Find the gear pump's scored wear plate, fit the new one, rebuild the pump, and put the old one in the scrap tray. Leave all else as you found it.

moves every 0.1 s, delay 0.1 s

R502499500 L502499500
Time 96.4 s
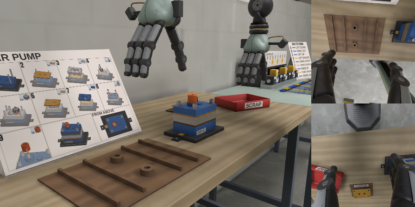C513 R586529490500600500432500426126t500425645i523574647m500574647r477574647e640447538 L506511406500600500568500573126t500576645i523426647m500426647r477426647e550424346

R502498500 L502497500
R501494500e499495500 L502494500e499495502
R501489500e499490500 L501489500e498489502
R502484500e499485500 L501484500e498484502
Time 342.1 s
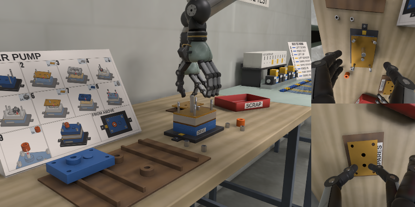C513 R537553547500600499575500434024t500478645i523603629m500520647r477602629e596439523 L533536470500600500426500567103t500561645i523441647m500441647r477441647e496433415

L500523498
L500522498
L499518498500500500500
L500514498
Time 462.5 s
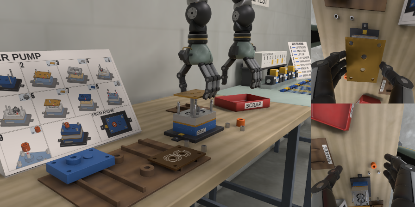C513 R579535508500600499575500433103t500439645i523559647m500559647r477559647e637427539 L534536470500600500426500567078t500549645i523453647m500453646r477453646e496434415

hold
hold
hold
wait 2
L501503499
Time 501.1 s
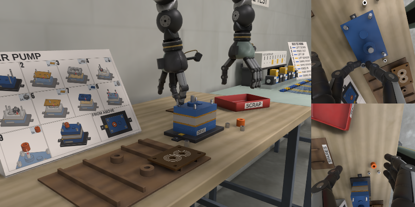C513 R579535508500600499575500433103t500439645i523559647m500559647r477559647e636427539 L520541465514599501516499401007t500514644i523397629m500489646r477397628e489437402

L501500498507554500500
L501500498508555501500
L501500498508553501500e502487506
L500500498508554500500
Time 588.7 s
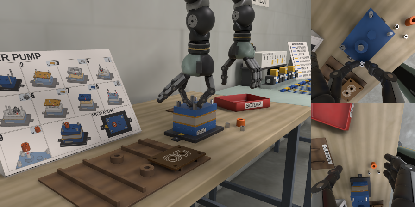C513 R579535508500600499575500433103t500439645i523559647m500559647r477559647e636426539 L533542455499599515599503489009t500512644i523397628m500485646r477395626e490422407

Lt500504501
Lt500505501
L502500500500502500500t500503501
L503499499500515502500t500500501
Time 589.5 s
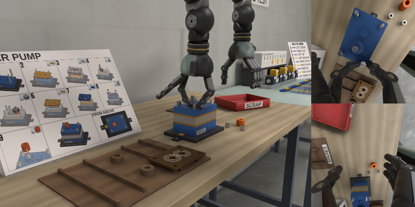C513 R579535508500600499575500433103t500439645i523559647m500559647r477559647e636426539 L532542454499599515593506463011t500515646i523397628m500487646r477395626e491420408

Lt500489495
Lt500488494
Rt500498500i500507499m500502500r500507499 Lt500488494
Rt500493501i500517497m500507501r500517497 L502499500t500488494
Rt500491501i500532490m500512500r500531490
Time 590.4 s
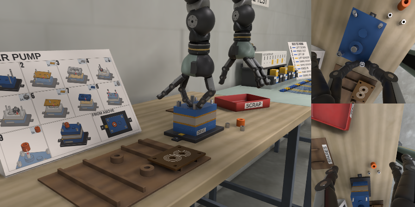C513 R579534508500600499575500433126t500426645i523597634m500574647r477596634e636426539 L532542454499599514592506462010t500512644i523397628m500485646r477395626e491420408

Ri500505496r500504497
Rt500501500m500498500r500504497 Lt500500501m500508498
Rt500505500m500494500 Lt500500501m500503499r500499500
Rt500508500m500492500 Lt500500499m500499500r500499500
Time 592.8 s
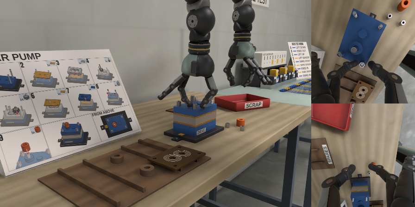C513 R579535508500600499575500433027t500473645i523600632m500518646r477602629e636426539 L533542455499599515593506463024t500521645i523397629m500480646r477397629e491420408

Rt500504501i500503497m500506502
hold
Ri500504496m500504501
Rt500501500
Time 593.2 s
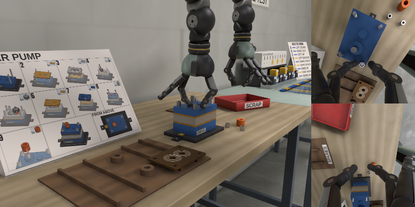C513 R579535508500600499575500433024t500477645i523599632m500519646r477602630e636426539 L533542455499599515593506463024t500521645i523397629m500480646r477397629e491420408

hold
L500498499
L501492499
L501485498
L500479498500499500500
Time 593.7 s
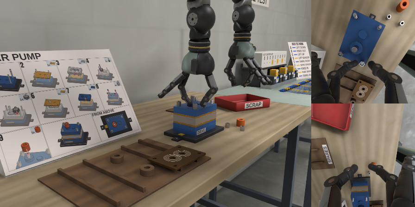C513 R579535508500600499575500433024t500478645i523599632m500520646r477601630e636426539 L533539455499599515593506463024t500521645i523397629m500480646r477397629e491417408

L499477496500497499500
L498482493500491499500
L497490491499486498500
L495495488499481497500
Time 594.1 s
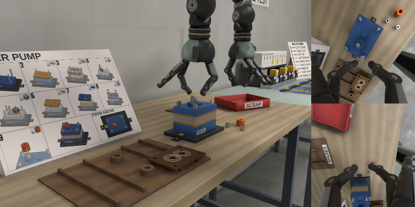C513 R580535508500600499575500433024t500478645i523599632m500520646r477601630e636426539 L532531453499599514597505475024t500521645i523397629m500480646r477397629e490413404

L495498485499476497500
L494500482499470496500
L493499480499465496500e491504481
L493499478498462496500e493504483
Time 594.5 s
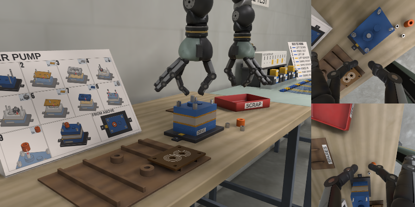C513 R579535508500600499575500433024t500478645i523599632m500520646r477601630e636427539 L529531446499599512598499519024t500521645i523397629m500480646r477397629e486415396

L493500476498461496500e492504480
L494501476498460496500
L493500476498460496500
L493500477498460497500
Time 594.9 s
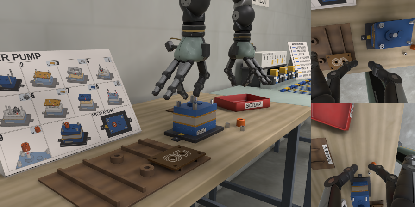C513 R579535508500600499575500433024t500478645i523599632m500520646r477601630e636426539 L526531436499600508569495572024t500521645i523397629m500480646r477397629e482417387

R500499498 L492500477498460498500
R497499493 L492500476498460498500e495502478
R493500486 L493499476498460498500
R487500478 L492499476498460498500
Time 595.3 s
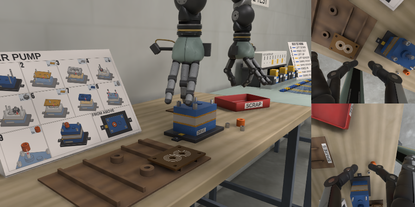C513 R578535506500600499575500433024t500478645i523599632m500520646r477601630e633427539 L522531427499600505515495599024t500521645i523397629m500480646r477397629e480419377

R483499472 L492501476498460498500
R481499466500501500500 L492501477498462499500
R480501464 L493502480499465499500
R482507467 L494509482499467499500e498516476
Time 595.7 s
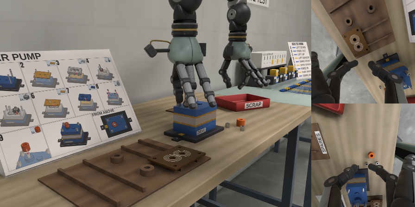C513 R569535492500600499574500433024t500478645i523599632m500520646r477601630e619430535 L518532417499600502458498591024t500521645i523397629m500480646r477397629e479421366

R483515473 L495517483498471500500e499520483
R487525481500501500500 L497525487498477500500
R492531489 L499530492499484500500
R497530496 L500529495500491500500
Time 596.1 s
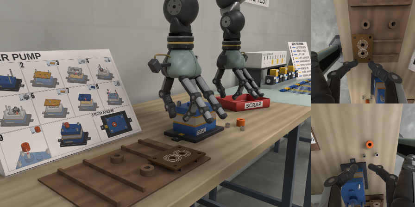C513 R563545483501600500573499432024t500478645i523599632m500520646r477601630e607438530 L516542411500600499429500570024t500521645i523397629m500480646r477397629e479431361

R500525499e495513495 L501524499500496501500
R502519500 L502518500500498501500
R502513499 L502512499
R502509500 L501508499
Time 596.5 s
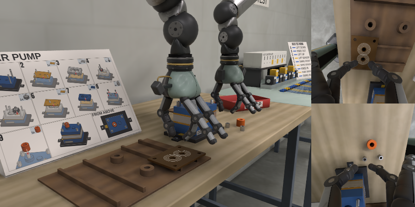C513 R563554483500600499573499432024t500478645i523599632m500520646r477601630e606443529 L515551411499600499426500567024t500521645i523397629m500480646r477397629e480436362

R502507499 L501505499e501507498
R501504499 L501503499e501508495
R501502499 L501502500e501507496
L501501500
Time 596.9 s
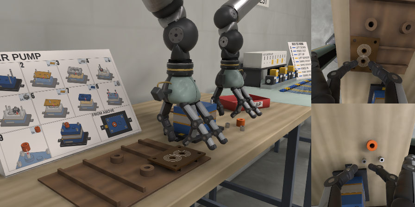C513 R563557482500600499573499432024t500478645i523599632m500520646r477601630e606444528 L516553411499600499426500567024t500521645i523397629m500480646r477397629e480439360

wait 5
L502499500
hold
hold
hold
R502504499500501500500
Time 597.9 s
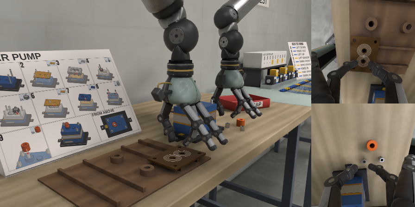C513 R563557482500600499573499432024t500478645i523599632m500520646r477601630e606444528 L516553411499600499426500567024t500521645i523397629m500480646r477397629e480440360

R503509498500502500500
R504512498
R503513498500501500500
R502511498
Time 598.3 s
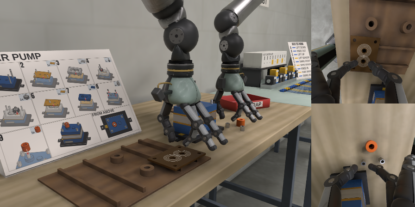C513 R564561482500600499572499431024t500478645i523599632m500520646r477601630e606448527 L516553411499600499426500567024t500521645i523397629m500480646r477397629e480440360

R501508498
R501505499
R501504500
hold
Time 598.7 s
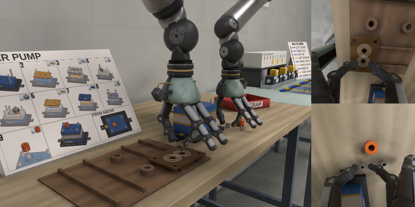C513 R564565481500600499572499430024t500478645i523599632m500520646r477601630e606450526 L516553411499600499426500567024t500521645i523397629m500480646r477397629e480440360

R500501500
hold
hold
hold
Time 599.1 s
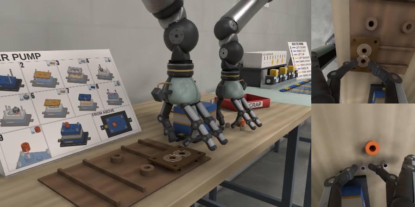C513 R563565482500600499572499430023t500479645i523599632m500520646r477601630e605450526 L516553411499600499426500567024t500521645i523397629m500480646r477397629e480440360

Rt500503500i500503497m500497500
Rt500505500m500495500
Rt500505500
Rt500505500m500495500
Rt500505500m500495500
Rt500505500m500495500
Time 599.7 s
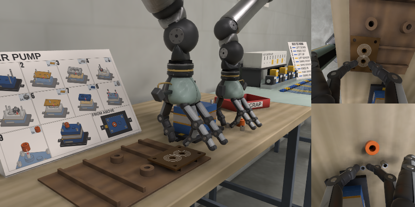C513 R563565482500600499572499430011t500485645i523599633m500513647r477601630e605450526 L516553411499600499426500567024t500521645i523397629m500480646r477397629e480440360

Rt500502500m500495500
Rt500504498i500503497m500492497r500500499
Rt500510495i500500499m500484492r500498502
Rt500515493i500497502m500478488r500495504
Ri500495504m500479489r500494505
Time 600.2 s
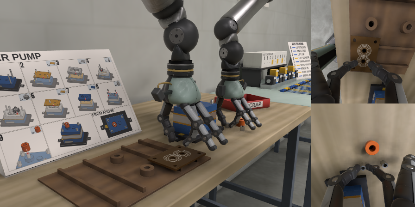C513 R564565482500600499572499430008t500486645i523596635m500511646r477598633e605450526 L516553411499600499426500567024t500521645i523397629m500480646r477397629e480440360

Ri500496503r500493505
Ri500498502r500493505
Ri500498501
Rr500495503
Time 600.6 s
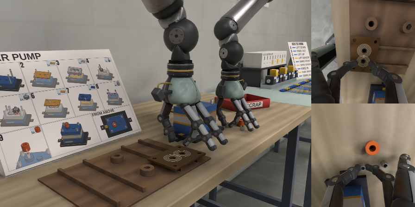C513 R564565482500600499572499430007t500486644i523590639m500511646r477591639e605450526 L516553411499600499426500567024t500521645i523397629m500480646r477397629e480440360

R501495499i500498501
R501487499i500496502r500496502
R501478500i500495503r500496502
R501471502i500495503r500496502
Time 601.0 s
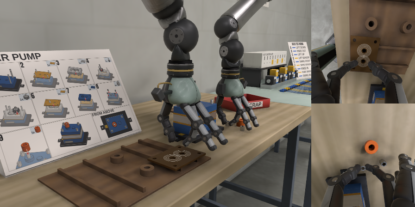C513 R564562481500600499572499430007t500486644i523587641m500511646r477585642e606447527 L516553411499600499426500567024t500521645i523397629m500480646r477397629e480440360

R501463501i500496502r500496502
R501456501e501471507
R500456500i500498501r500497501
R500463499500499500500i500498501r500497501
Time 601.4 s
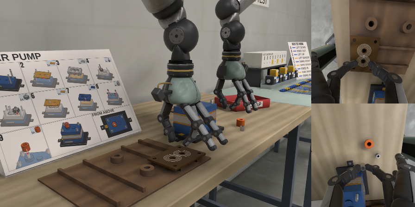C513 R563544482500600499572500430007t500486644i523582644m500511646r477581644e607436531 L516553411499600499426500567024t500521645i523397629m500480646r477397629e480440360

R500470498500495500500
R499477499500488499500
R497484498500481499500
R496492497500476500500
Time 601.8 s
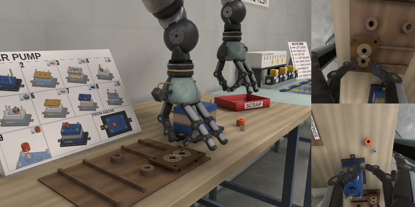C513 R563532482500600499580500440007t500486644i523580644m500511646r477579645e607429531 L516553411499600499426500567024t500521645i523397629m500480646r477397629e480440360

R495498496500470500500
R493499495500463500500e488493494
R492499494500459500500e487490493 Le500500501
R492500495500456500500e487491494
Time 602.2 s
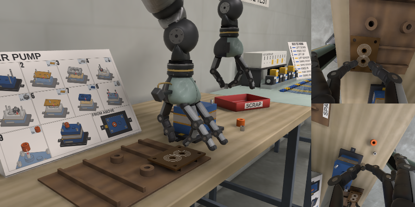C513 R560531480501600500599499486007t500486644i523580644m500511646r477579645e602426529 L516553411499600499426500567024t500521645i523397629m500480646r477397629e480440360

R492500495500454500500
R493501495500454500500
R492500494500453501500
R493499494500455501500
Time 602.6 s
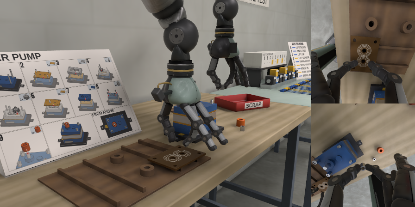C513 R557532478501600500589499546007t500486644i523580644m500511646r477579645e598423526 L516553411499600499426500567024t500521645i523397629m500480646r477397629e480440360

R493500494500454500500e488490492
R492500495500453500500e486490489
R492499495500453500500e487490489
R493499495500455500500e489491491
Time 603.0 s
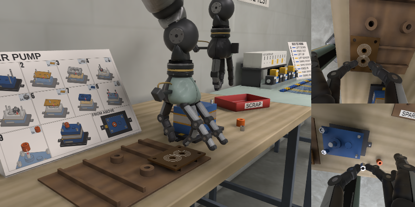C513 R552532476501600501530499595007t500486644i523580644m500511646r477579645e591418521 L516553411499600499426500567024t500521645i523397629m500480646r477397629e480440360

R493498496500459500500e489490490
R494499496500464500500
R496500497500471500500
R497500497499478500500
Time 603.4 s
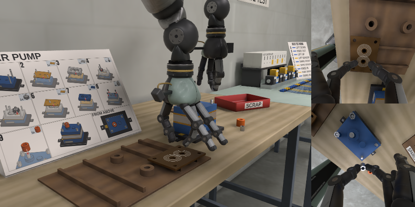C513 R548532475501600501471499596007t500486644i523580644m500511646r477579645e587415517 L516553411499600499426500567024t500521645i523397629m500480646r477397629e480440360

R499503498500485500500
R500508500500492500500
R501509500500496500500
R501507500
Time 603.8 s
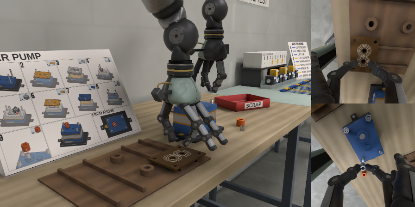C513 R547534474501600501453500588007t500486644i523580644m500511646r477579645e585416516 L516553411499600499426500567024t500521645i523397629m500480646r477397629e480440360

R501505500
R501503501
hold
R502500500
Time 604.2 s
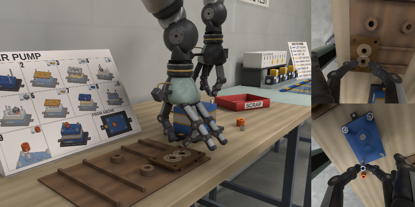C513 R547537474501600501452500588007t500486644i523580644m500511646r477579645e585417516 L516553411499600499426500567024t500521645i523397629m500480646r477397629e480440360

hold
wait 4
R502499501
hold
hold
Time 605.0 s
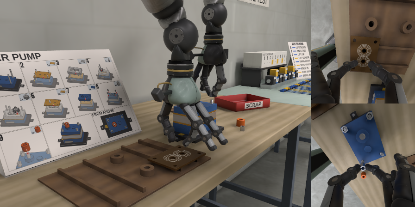C513 R547537474501600501452499588007t500486644i523580644m500511646r477579645e585417516 L516553411499600499426500567024t500521645i523397629m500480646r477397629e480440360

hold
Ri500508495r500509495
Ri500509495
Ri500509495r500509495
Ri500509494r500509495
Ri500508494r500509494
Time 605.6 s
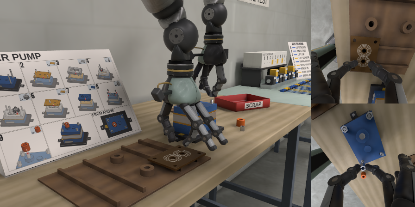C513 R547537474501600501452499588007t500486644i523590639m500511646r477588640e585417516 L516553411499600499426500567024t500521645i523397629m500480646r477397629e480440360

Ri500508494r500508494
Ri500508494r500508494
Ri500508494r500507494
hold
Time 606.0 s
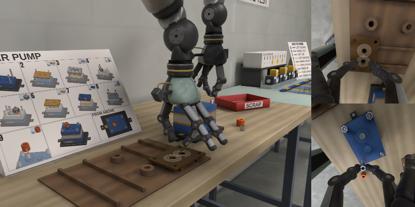C513 R547537474501600501452499588007t500486644i523600631m500511646r477599632e585417516 L516553411499600499426500567024t500521645i523397629m500480646r477397629e480440360

hold
R502504499
R502508499
R502507499
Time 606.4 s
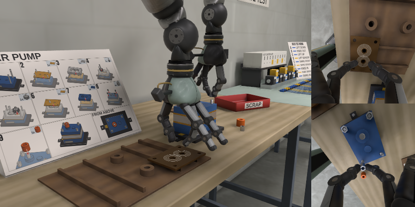C513 R547538474501600501452499588007t500486644i523602630m500511646r477602629e585418516 L516553411499600499426500567024t500521645i523397629m500480646r477397629e480440360

R501504499
R501503499
R502502500
R502501500
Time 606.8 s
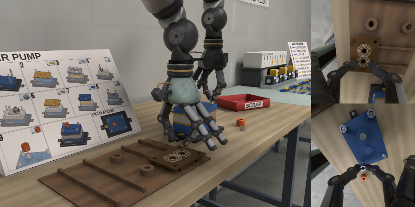C513 R547540474501600501452499588007t500486644i523602630m500511646r477602629e584420516 L516553411499600499426500567024t500521645i523397629m500480646r477397629e480440360

hold
hold
hold
hold
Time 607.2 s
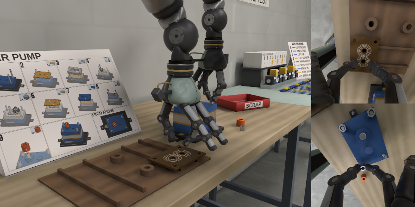C513 R547541474501600501452499588007t500486644i523602630m500511646r477602629e584420516 L516553411499600499426500567024t500521645i523397629m500480646r477397629e480440360

R501501499i500503497r500501500
R501503499499501501500
R502502499499509501500r500501499
R502500499500519501500i500503497
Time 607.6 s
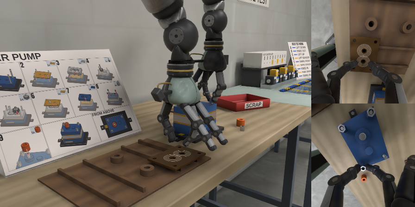C513 R547541474500600500457500590007t500487644i523603629m500511646r477603628e585421516 L516553411499600499426500567024t500521645i523397629m500480646r477397629e480440360

R502501499500534500500r500503497
R502501500499548500500i500503497r500503497
R502501500499553500500
R502501500500555500500
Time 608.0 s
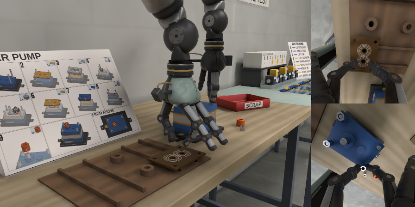C513 R548541474500600500520500598007t500487644i523604628m500511646r477602630e588427519 L516553411499600499426500567024t500521645i523397629m500480646r477397629e480440360

R502501499500555500500e505515503
R502501499500556500500
R503501499500555500500
R503501499499555500500
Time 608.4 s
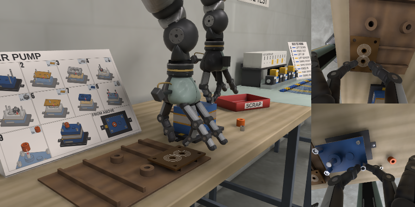C513 R548542473500600500586500551007t500487644i523604628m500511646r477601630e591433521 L515553411499600499426500567024t500521645i523397629m500480646r477397629e480439360

R503501499499555500500
R503501499500555500500e504513501
R503500499500555500500
R502500499499554500500
